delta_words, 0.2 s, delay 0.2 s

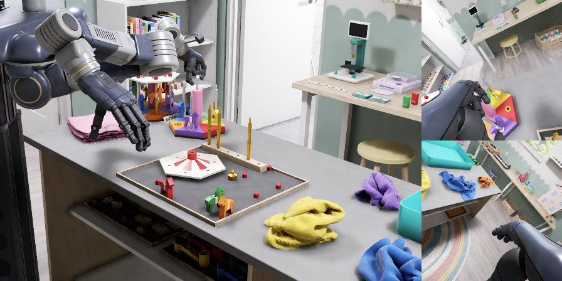R -174 430 1147, 1 100 0, 93 -2 -37, 96, tips 15 -12 123, 21 106 124, 4 106 125, -13 107 122, -28 104 102. L -37 580 2144, 14 99 -6, -49 2 -87, 36, tips 16 -11 115, 16 -81 113, 6 -44 75, -10 -40 66, -22 -39 59. Base. Camera 816, 1 35 94, 100 -2 0

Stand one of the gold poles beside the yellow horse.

R right 0t500500500 L right 35 down 20 near 70 tipaway 3 cw 14 tipleft 6 close 22t502486491i502516495m500500500r500500500l500500500 B500500500
